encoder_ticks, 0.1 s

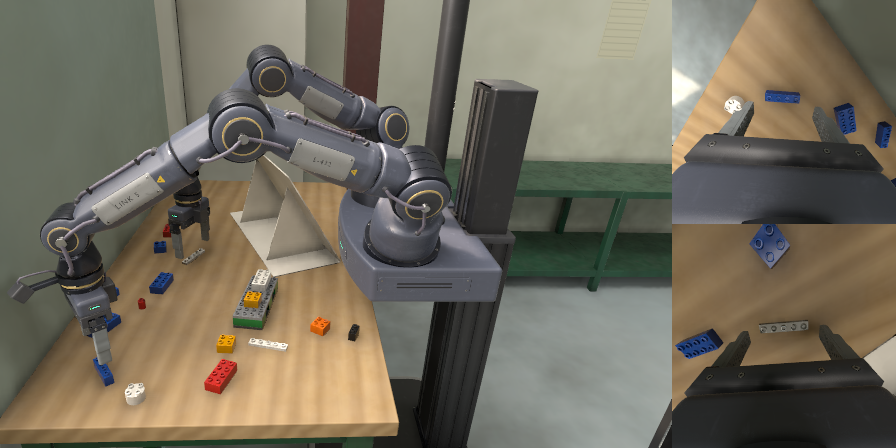R joints -27 72 -36 77 22 43 20, 559 -112 840, 0 0 -100, -42 -91 0, 100. L joints 7 65 -14 52 -8 59 29, 633 322 877, 0 0 -100, 60 -80 0, 85. Torso joints 592. Base. Camera 272 997 1439, -7 -90 -43, -100 6 4
1735,2864,1635,2920,2302,2534,2279,100,2124,2791,1889,2644,1958,2715,2376,85,592,0,0,2048

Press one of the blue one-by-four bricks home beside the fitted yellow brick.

1749,2890,1642,2906,2307,2520,2282,103,2124,2791,1889,2644,1958,2715,2376,85,592,0,0,2048
